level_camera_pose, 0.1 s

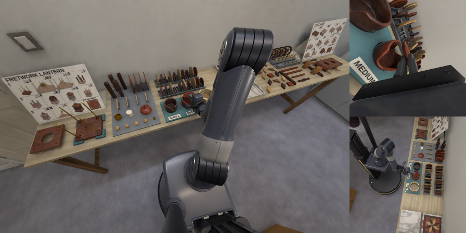R 106 574 520, -30 37 88, -12 -93 36, 8. Base. Head -12 57. Camera 1486, 0 84 54, 100 0 0
R527643380470537588488407536008 B500500500 E500500

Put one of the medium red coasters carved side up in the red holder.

R527644380470537588488407535000
